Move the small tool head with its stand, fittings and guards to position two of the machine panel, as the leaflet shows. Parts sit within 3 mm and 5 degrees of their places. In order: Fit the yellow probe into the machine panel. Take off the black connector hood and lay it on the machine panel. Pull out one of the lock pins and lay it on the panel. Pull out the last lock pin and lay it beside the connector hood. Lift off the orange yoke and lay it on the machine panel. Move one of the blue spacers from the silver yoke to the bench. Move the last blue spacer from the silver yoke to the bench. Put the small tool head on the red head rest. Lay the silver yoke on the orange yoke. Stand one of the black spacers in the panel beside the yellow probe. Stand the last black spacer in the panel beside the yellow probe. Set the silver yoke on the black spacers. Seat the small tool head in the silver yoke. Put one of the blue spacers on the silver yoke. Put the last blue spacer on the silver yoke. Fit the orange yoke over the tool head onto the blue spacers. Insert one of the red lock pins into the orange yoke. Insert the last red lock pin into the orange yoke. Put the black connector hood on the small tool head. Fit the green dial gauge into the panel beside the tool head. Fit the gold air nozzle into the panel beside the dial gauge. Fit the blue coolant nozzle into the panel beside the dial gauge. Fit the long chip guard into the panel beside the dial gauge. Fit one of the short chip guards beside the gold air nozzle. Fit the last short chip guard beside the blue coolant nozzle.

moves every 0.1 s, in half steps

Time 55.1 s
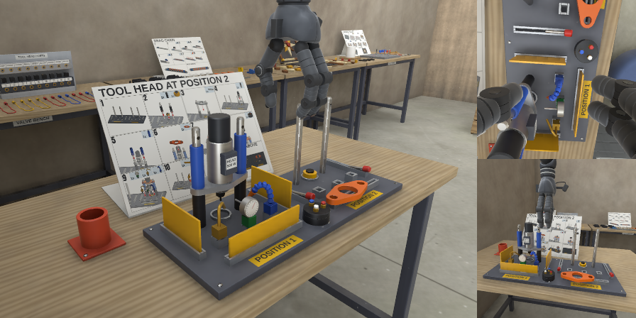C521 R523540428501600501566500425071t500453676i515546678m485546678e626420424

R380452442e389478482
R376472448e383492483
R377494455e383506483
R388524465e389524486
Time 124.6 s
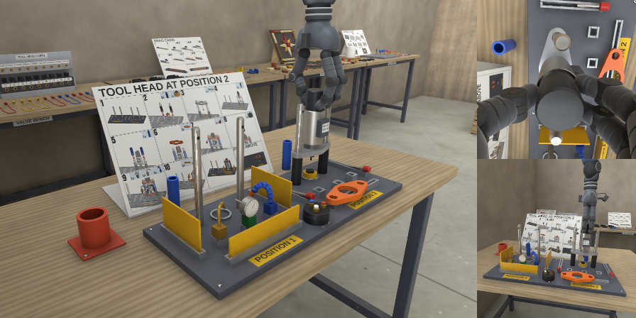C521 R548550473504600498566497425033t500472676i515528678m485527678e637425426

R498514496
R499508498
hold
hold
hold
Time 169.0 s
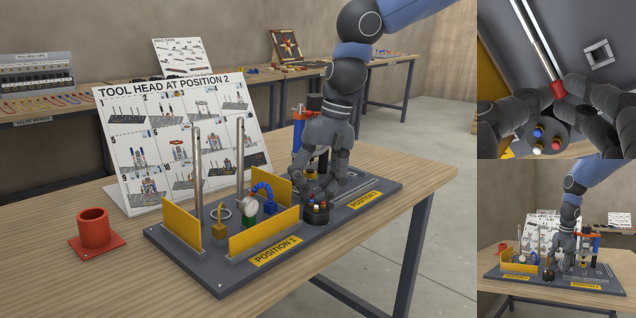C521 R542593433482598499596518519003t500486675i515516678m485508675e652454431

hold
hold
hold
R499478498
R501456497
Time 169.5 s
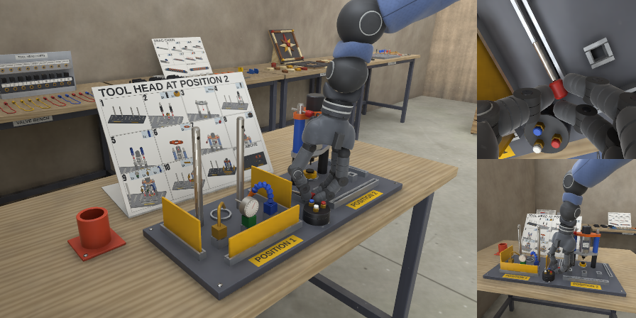C521 R542592433482598498597518519003t500486675i515516678m485508675e652454431

R506432499e524462489
R515416500
R537402505499502503500
R559396513499502507500
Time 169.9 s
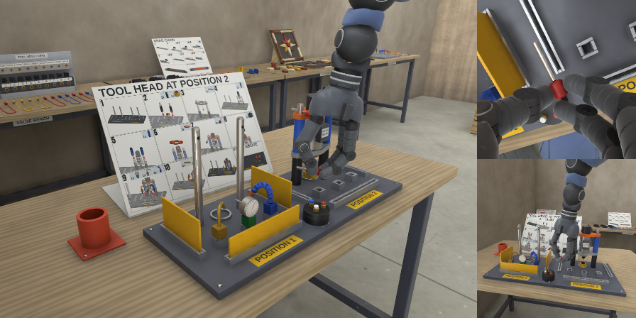C521 R546576434481598499596519519003t500486675i515516678m485508675e661445428

R577406529499502513500i500488495m500499500e631484454
R582422542499502518500e641506448
R582438564497504523500e641526443
R576448582496504526500e626538443
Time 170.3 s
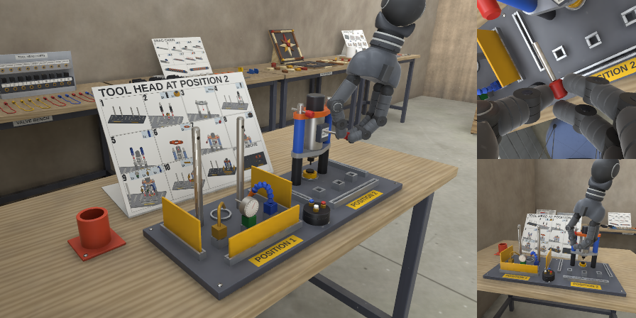C521 R562559442469595499594531517003t500486676i515515678m485507675e690445417

R561460597497504523500e592536456
R541470596497502519500e550526475
R517478582499502513500
R500486559501502508500
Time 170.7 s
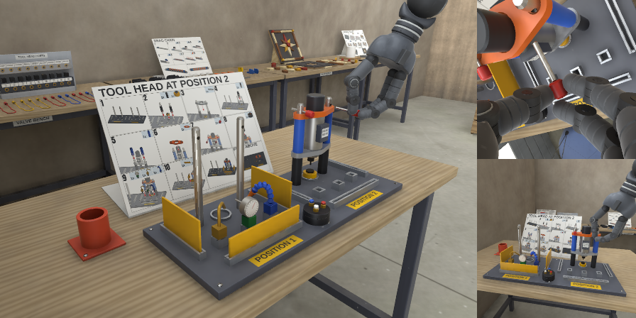C521 R571553462455589497588545514003t500486676i515515678m485507675e702450411

R495492528
hold
hold
hold
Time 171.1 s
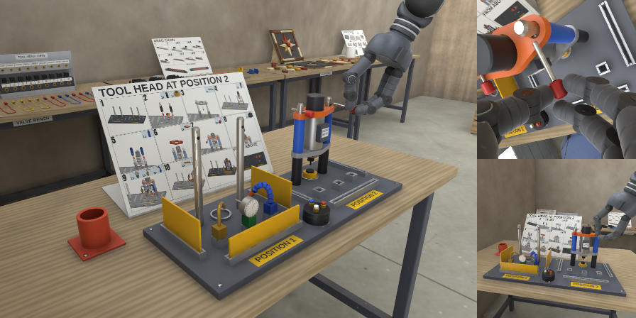C521 R571552466454589498588546514003t500486676i515515678m485507675e702450411

hold
R497498499
hold
R497502499
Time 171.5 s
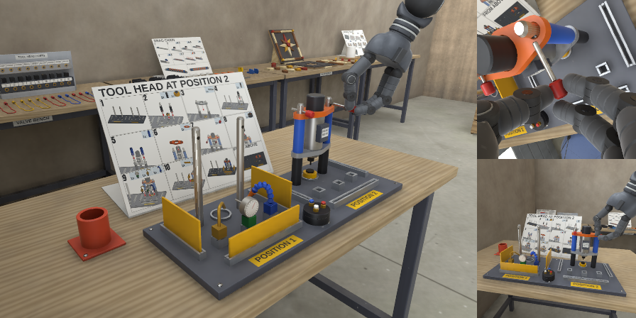C521 R571552467454589498588546514003t500486676i515515678m485507675e702450411

R496506500
R494504501501500502500
R495500502
R494496505
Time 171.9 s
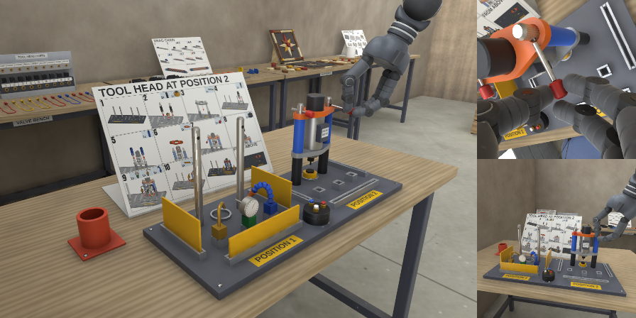C521 R570554467453588498588546514003t500486676i515515678m485507675e701451412

R492496506
hold
hold
hold
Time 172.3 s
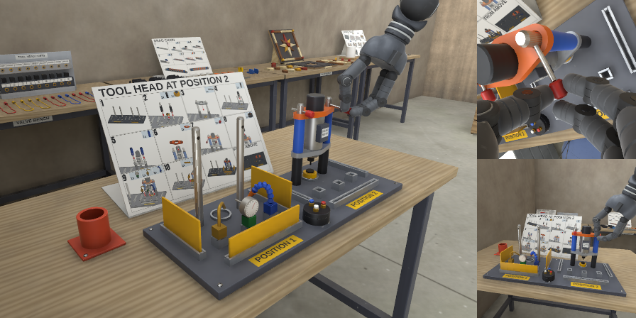C521 R569554469453588499587546514003t500486676i515515678m485507675e700451412

hold
R495490502492502493500
R487486510485502487500
R477486517486502489500
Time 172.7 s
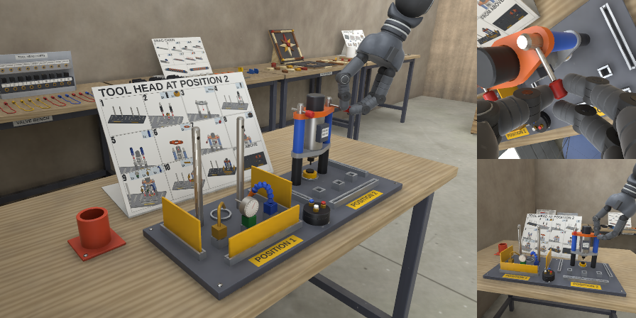C521 R568553470457590494589543511003t500486676i515515678m485507675e694448415

R476494520493500494500
R482496519499496498500
R487496515502494499500
R493496508
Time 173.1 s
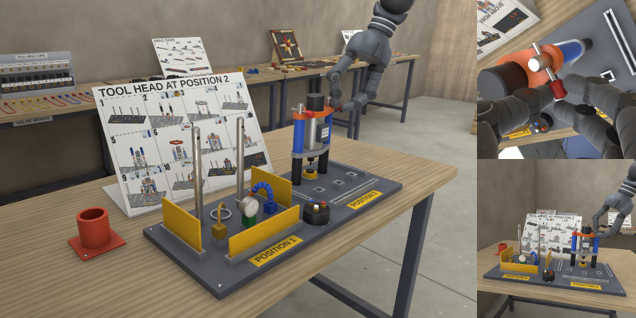C521 R564552474460591491590541511003t500486676i515515678m485507675e687446418

hold
R497496499
hold
Rt500505498i500490496
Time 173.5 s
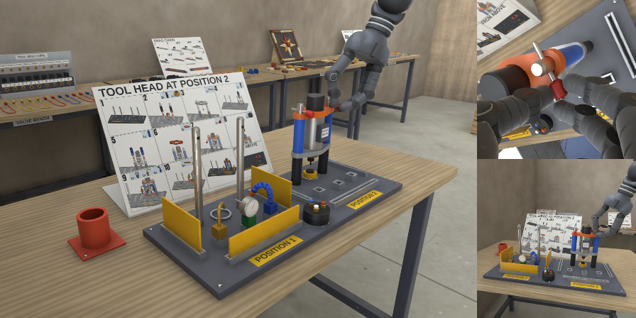C521 R564552475460591491590541512003t500486676i515515678m485507675e686446419

Rt500502499i500497499
R498494496t500499500i500501500m500501500
Rt500498500i500502500m500502500
R501490497t500497500i500503500m500504500
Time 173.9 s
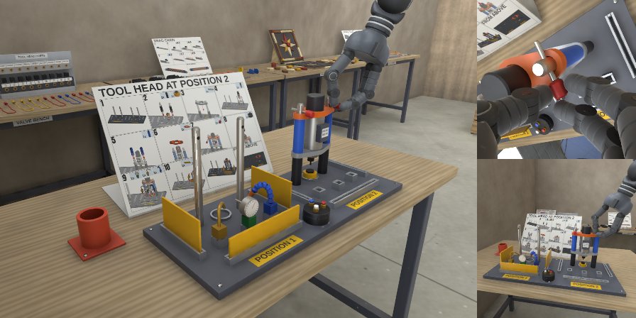C521 R564552475460591491590541512006t500485676i515517678m485508675e686446419

R509478500t500496500i500504500m500505500e503490497
R519462498t500495501m500509502
R524456480498504496500t500496501m500509503
R527458457495512494500t500497501m500507503
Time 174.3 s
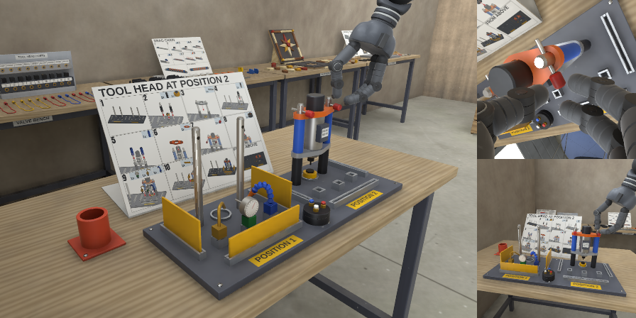C521 R567546474460591491591541510016t500480676i515521678m485516676e689443416

R517472425493520490500t500498500m500505501
R502488396491528484500e515490489
R481508379490534478500m500502500
R460520378489540476500
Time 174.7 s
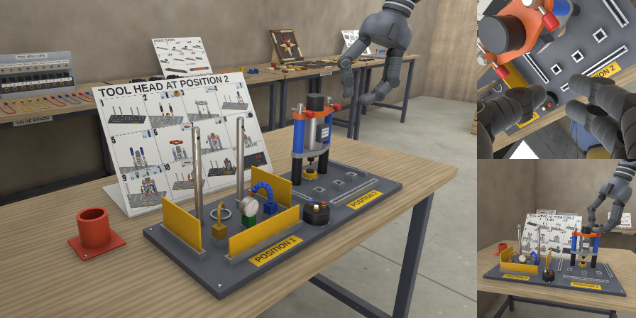C521 R568543455468594494594532490021t500478676i515521678m485521678e693441414

R446536384489546476500
R438546396491548475500e404484539
R431558406493550475500e380484545
R429570416496550476500e361496547
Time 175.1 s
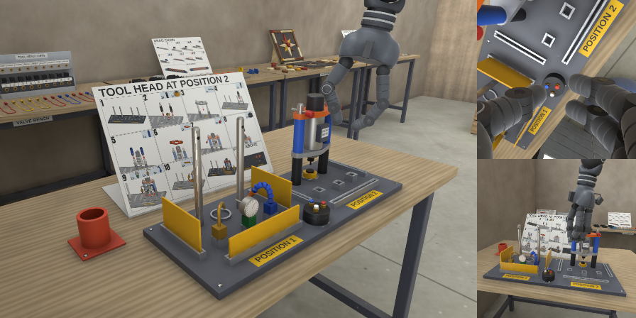C521 R556553433483599497589514456021t500478676i515521678m485521678e674437422

R433584429499546478500e362516544
R440594444500542480500e367534540
R452598458500536485500e381544532
R465592472501528488500e408548524
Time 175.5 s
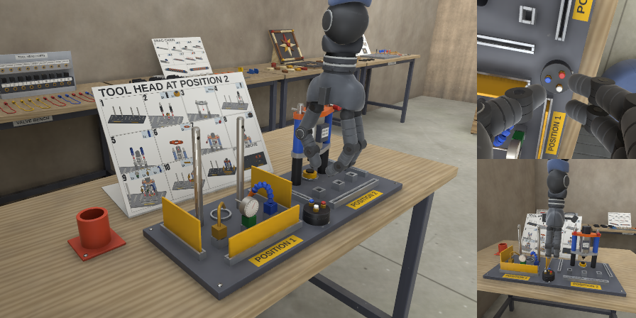C521 R544573422497600499572501431021t500478676i515521678m485521678e645442430

R484572483502518495500e443544515
R491552491501510497500
R498524495
hold
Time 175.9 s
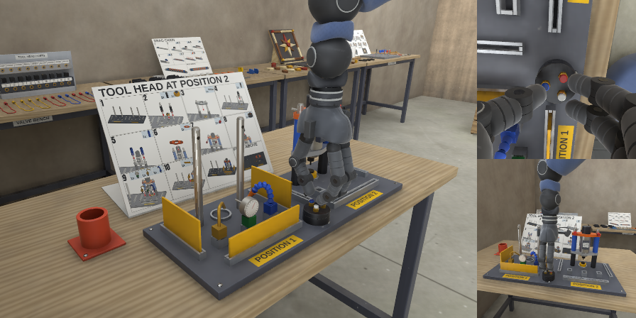C521 R542585420501600500566499425021t500478676i515521678m485521678e636449432

hold
hold
R499498498t500495500i500504499m500505500
R499502498t500487500i500513499m500513500
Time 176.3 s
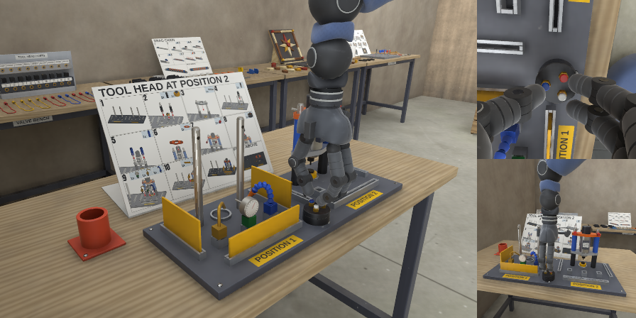C521 R542585420500600500566500425026t500475676i515523678m485523678e636449432

R500518500502500499500t500480500i500520500m500520500
R500532500t500482500i500518500m500518500
R499542498t500489500
R499538498i500505500m500505500
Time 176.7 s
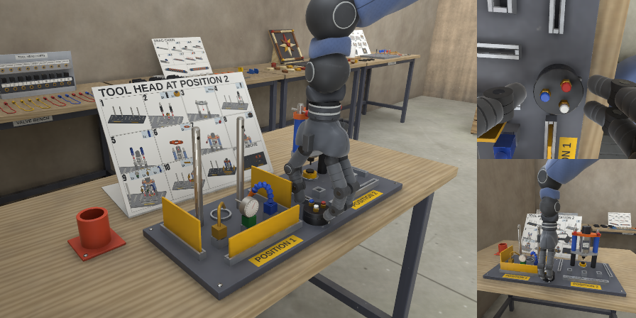C521 R542593420501600500566500425064t500456677i515542678m485542678e635453433

R499522498
R500506496
hold
hold
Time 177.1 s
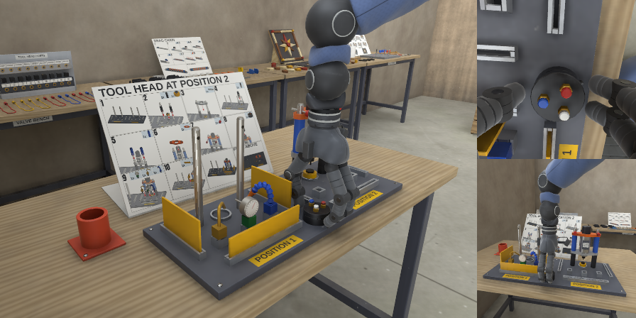C521 R542595420501600501566500425065t500455677i515543678m485543678e634455434

R499498498t500504500i500496500m500496500
Rt500512500i500488500m500488500
Rt500512500i500488500
R499498498t500501500i500499500m500499500
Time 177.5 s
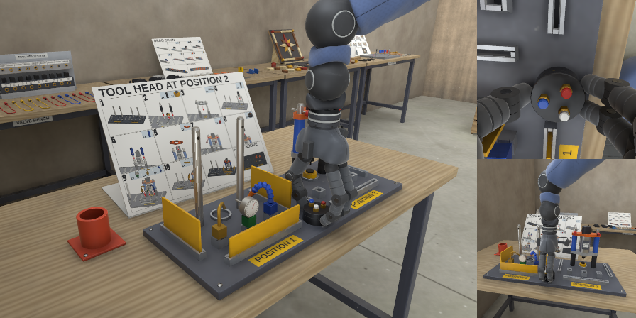C521 R542595420501600501566500425051t500463677i515536678m485536678e634455434

Rt500503499i500498499m500498499
Rt500508498i500495499m500495499
Rt500512497i500491498m500491498
hold
R498494496t500512497i500491498m500490498
R498476496
R500452500e515472495
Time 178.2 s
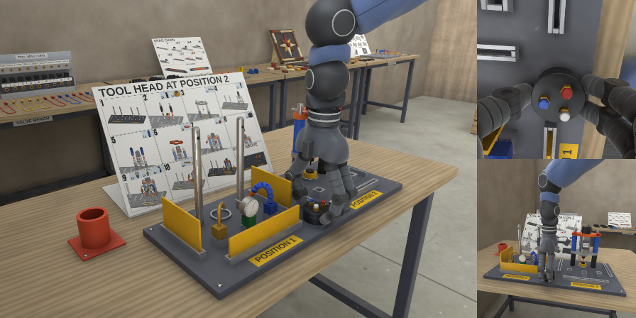C521 R541594420501600501566500425047t500465676i515534678m485534678e634454433

R505424506e522452490
R511402515e534446487
R518384529e545436482
R522374543e552434479
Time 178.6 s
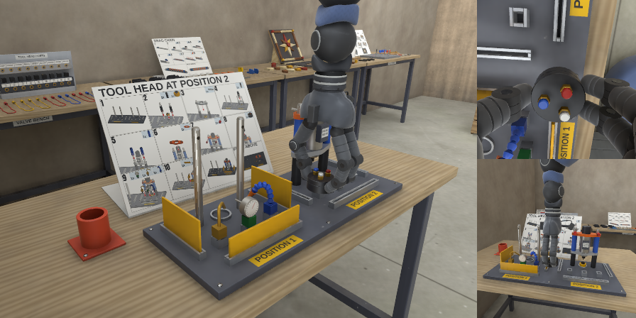C521 R544575424500600501566500425047t500465676i515534678m485534678e641443431

R522370558e548436476
R521374565e539442476
R513382573e528448479
R506388583e511452482
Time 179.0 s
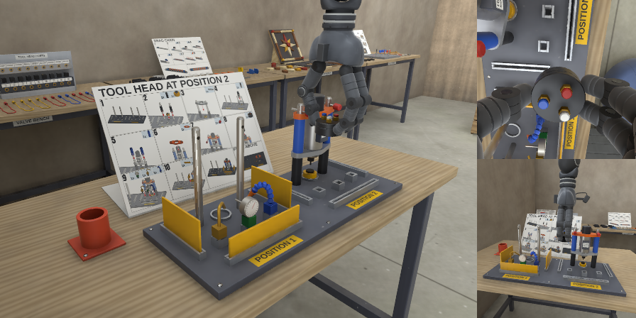C521 R548550437500600501566500425047t500465676i515534678m485534678e651430425

R498402597e492458486
R495426605
R493458611
R496488607
